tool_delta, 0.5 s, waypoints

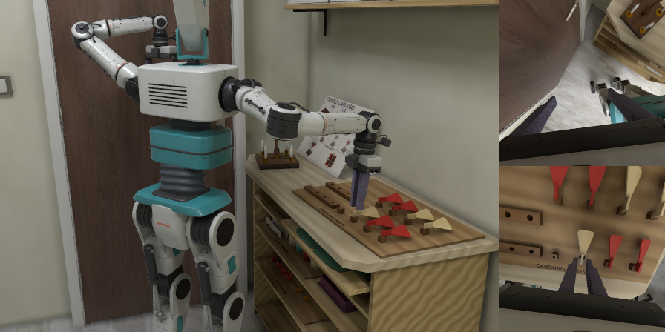R 329 575 1486, -8 100 -2, 35 1 -94, 20. L -360 294 2128, 0 100 0, 83 0 -56, 128. Base. Camera 1492, 0 29 96, 100 1 0

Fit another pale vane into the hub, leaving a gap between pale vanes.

R501500521499500500499 L500500500 B500500500
